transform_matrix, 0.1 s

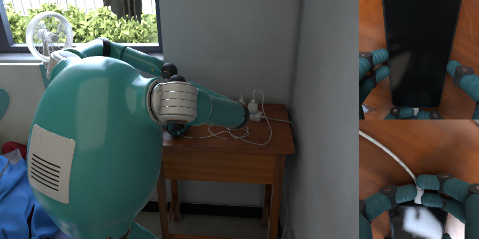R 406 22 745, -1 1 -100, -87 49 1, 1, tips 0 -11 129, 12 5 132, -12 9 131. L 462 101 761, 0 1 -100, 82 -57 -1, 70, tips 0 43 145, 12 -44 146, -12 -44 146. Base. Camera -654 -791 1585, 69 53 -50, 58 -81 -5
right matrix: -0.493 -0.870 -0.009 0.406 -0.870 0.492 0.012 0.022 -0.006 0.014 -1.000 0.745; gripper: 0.001; thumb: 0.000 -0.011 0.129; index: 0.012 0.005 0.132; middle: -0.012 0.009 0.131
left matrix: 0.569 0.823 0.000 0.462 0.823 -0.569 0.010 0.101 0.009 -0.006 -1.000 0.761; gripper: 0.070; thumb: 0.000 0.043 0.145; index: 0.012 -0.044 0.146; middle: -0.012 -0.044 0.146
base: 0.000 0.000 0.000

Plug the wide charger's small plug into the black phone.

right matrix: -0.490 -0.872 -0.010 0.409 -0.872 0.490 0.012 0.026 -0.006 0.015 -1.000 0.745; gripper: 0.000; thumb: 0.000 0.005 0.118; index: 0.012 -0.007 0.123; middle: -0.012 -0.008 0.121
left matrix: 0.571 0.821 0.002 0.459 0.821 -0.571 -0.003 0.095 -0.001 0.003 -1.000 0.757; gripper: 0.055; thumb: 0.000 0.013 0.138; index: 0.012 -0.016 0.141; middle: -0.012 -0.017 0.142
